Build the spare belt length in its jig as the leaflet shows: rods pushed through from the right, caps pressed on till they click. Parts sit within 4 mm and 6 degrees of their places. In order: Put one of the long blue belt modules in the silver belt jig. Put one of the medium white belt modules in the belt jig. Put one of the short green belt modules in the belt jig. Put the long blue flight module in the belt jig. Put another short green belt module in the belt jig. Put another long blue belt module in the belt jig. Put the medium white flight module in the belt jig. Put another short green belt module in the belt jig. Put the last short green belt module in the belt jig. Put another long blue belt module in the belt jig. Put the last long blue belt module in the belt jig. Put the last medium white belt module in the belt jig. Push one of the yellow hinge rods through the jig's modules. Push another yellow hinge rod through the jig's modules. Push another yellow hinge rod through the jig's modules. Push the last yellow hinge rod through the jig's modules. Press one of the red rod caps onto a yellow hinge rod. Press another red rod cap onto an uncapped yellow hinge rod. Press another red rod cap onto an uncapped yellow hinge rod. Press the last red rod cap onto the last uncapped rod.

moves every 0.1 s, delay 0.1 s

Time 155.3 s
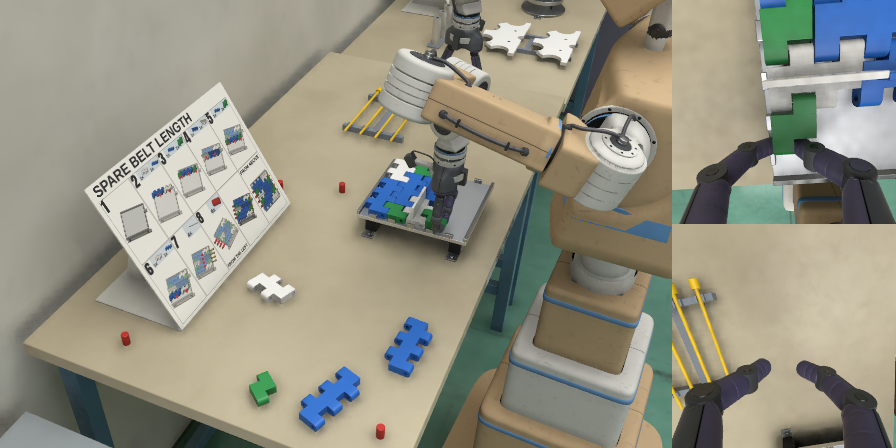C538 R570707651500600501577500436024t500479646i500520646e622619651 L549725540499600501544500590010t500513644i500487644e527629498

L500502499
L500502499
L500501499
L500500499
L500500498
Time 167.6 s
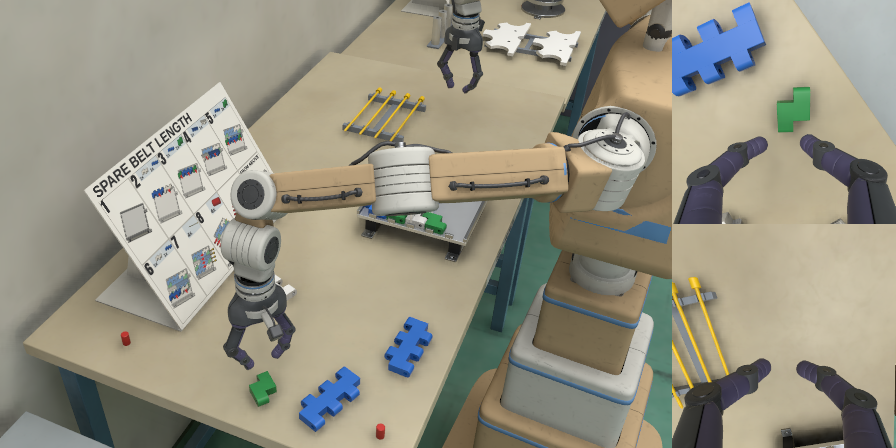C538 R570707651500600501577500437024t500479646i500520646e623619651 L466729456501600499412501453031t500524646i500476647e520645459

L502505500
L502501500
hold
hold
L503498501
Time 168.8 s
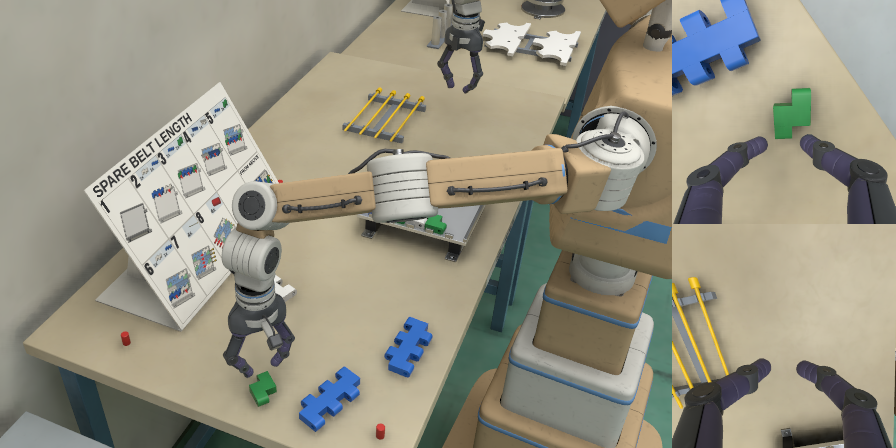C538 R570707651500600501577500437024t500479646i500520646e623619651 L466732456500600499411500454031t500524646i500476647e520647459

hold
L503500501
L503502501
L503504501
L503504500
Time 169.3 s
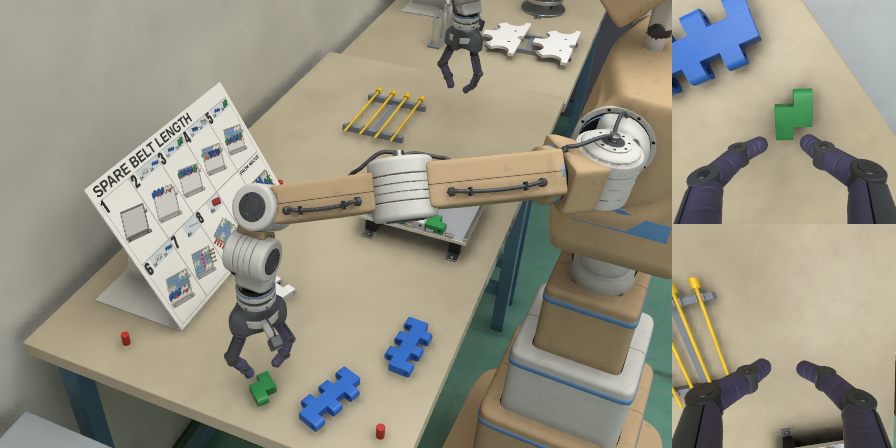C538 R570707651500600501577500437024t500479646i500520646e622619651 L466733456501600499411500454031t500524646i500476647e520648459

L502504500
L502504500
L503505500
L503504500
L503504500
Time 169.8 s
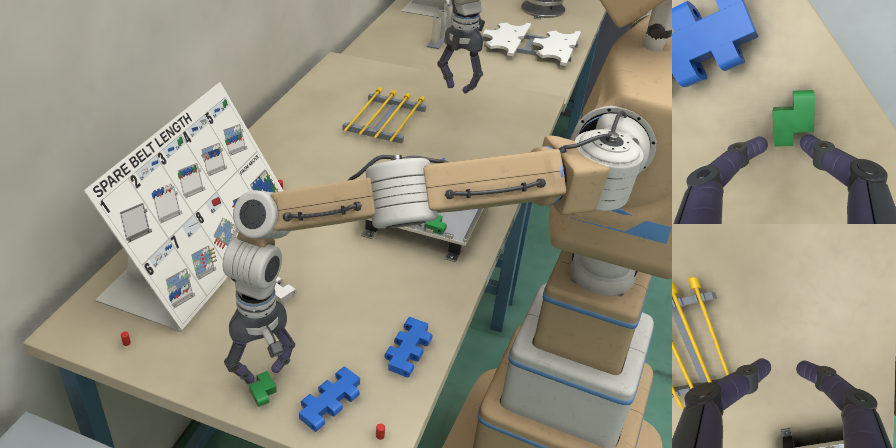C538 R570707651500600501577500437024t500479646i500520646e623619651 L466736455501600499411500454031t500524646i500476647e520650460

L503503501
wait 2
L503498501
hold
Lt500495500i500505500
hold
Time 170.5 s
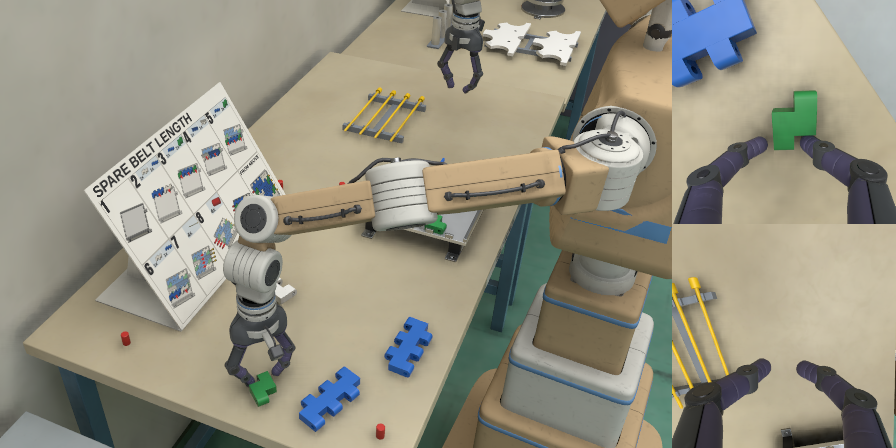C538 R570707651500600501577500436024t500479646i500520646e623619651 L466738456501600499411500454030t500524646i500477647e520651460

Lt500495500i500505500
Lt500495500i500505500
Lt500496500i500505500
Lt500493497i500510496
Lt500486494i500521491
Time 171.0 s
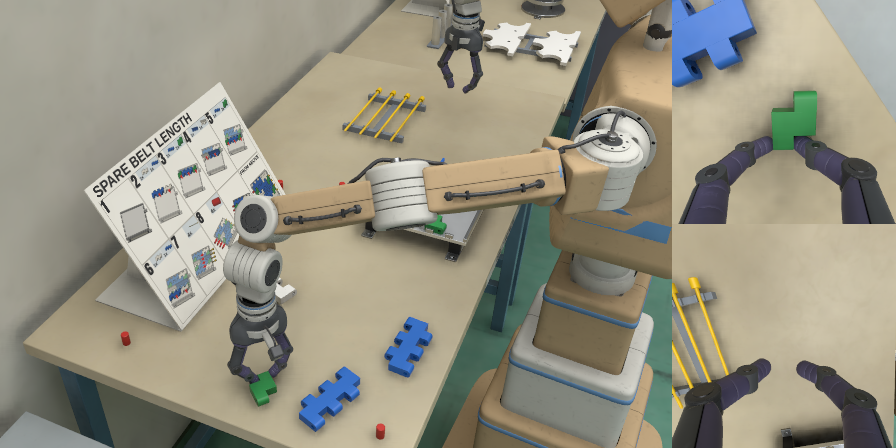C538 R570707651500600501577500437024t500479646i500520646e623619651 L466738456501600499411500454016t500516646i500483647e520651460

Lt500483492i500525488
Li500523489
Lt500487495i500519492
Lt500493498i500511496
Lt500495498i500508497
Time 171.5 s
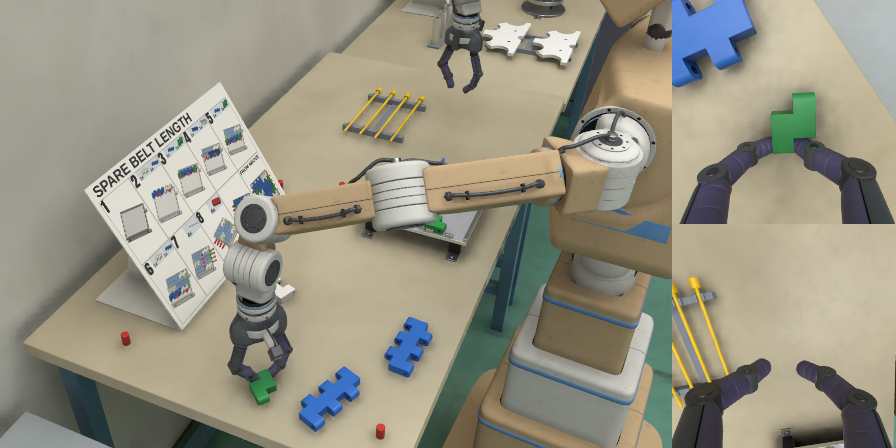C538 R570707651500600501577500437024t500479646i500520646e623619651 L466738456501600499411500454012t500514645i500486646e520651460

hold
L503496500t500493497i500510496
L504486500t500490496i500515494
L505475502t500489496i500516494
L511469506500504500500
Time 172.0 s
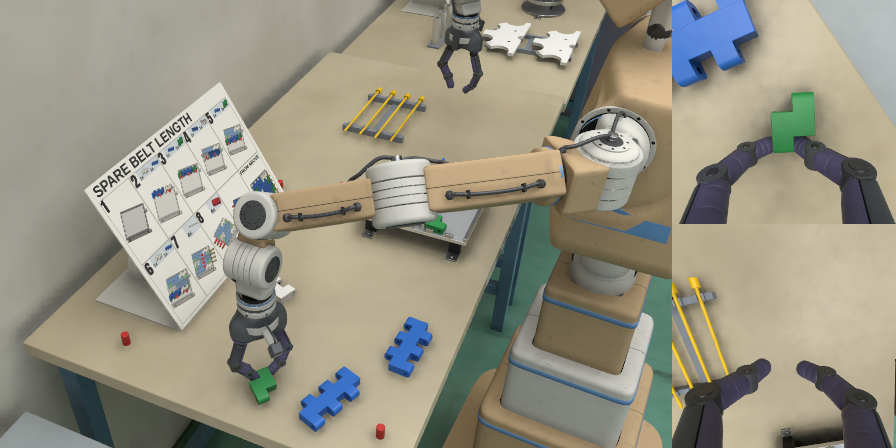C538 R570707651500600501577500437024t500479646i500520646e622619651 L466735456500600499411500454013t500515645i500485646e520650459

L518469510500509500500t500488495i500518493
L524475513500514500500
L528481515500517499500t500486494i500520491
L531486516500519499500t500484493i500523489
L531487517500520499500t500482492i500525487
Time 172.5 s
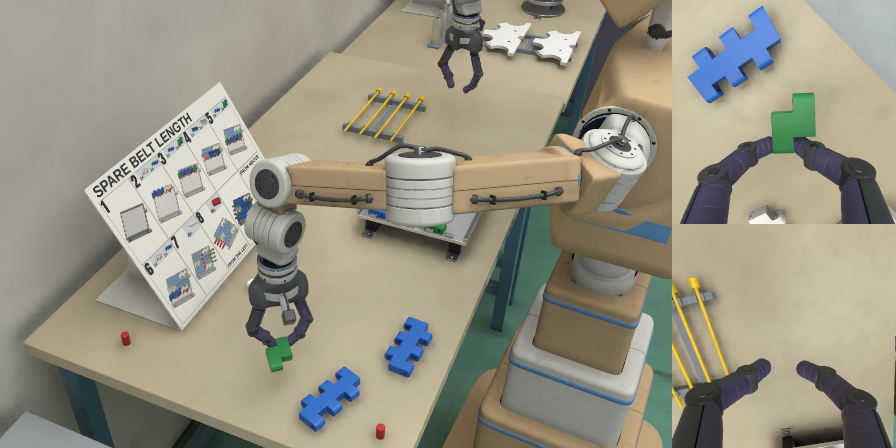C538 R570707650500600501577500436024t500479646i500520646e623619651 L475723462500600499404499473011t500514645i500486646e524638446

L531488517500520499500t500481491i500528485
L530488517500519499500t500480490i500530484
L530487518500519499500i500529484
L531487519500520499500t500481491i500528485e504489497
L530488520500520499500e503486501
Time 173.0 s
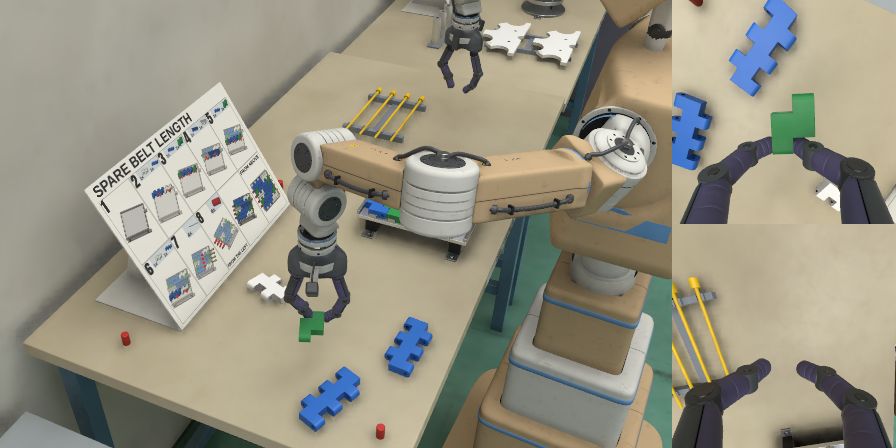C538 R570707650500600501577500436024t500479646i500520646e622619651 L490717471499600499400499508010t500513645i500486646e529634438

L530489522501519499500e502488503
L529492525501519499500
L528495527500519499500
L527498530500519499500
L526500533500519499500
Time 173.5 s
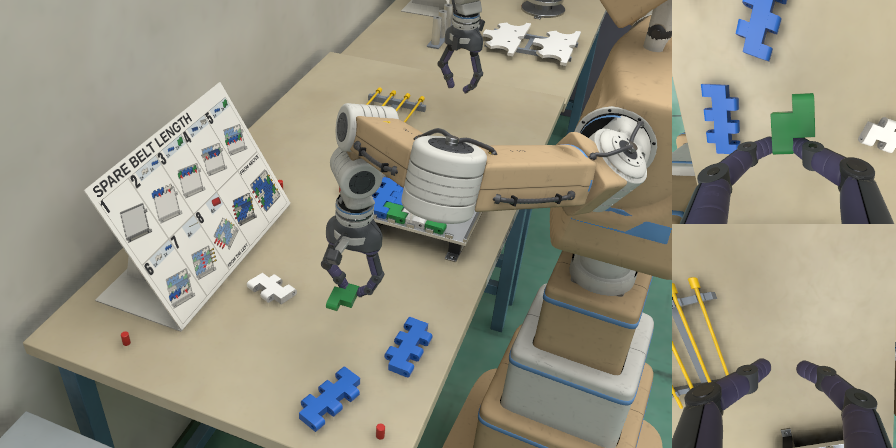C538 R570707651500600501577500436024t500479646i500520646e622619651 L504714483499600499409500542010t500513645i500486646e530629438

L526499532500519499500
L527498531500520499500
L528498529501520499500
L528499529501519500500e494492526
L528498531501519500500t500482491i500527486
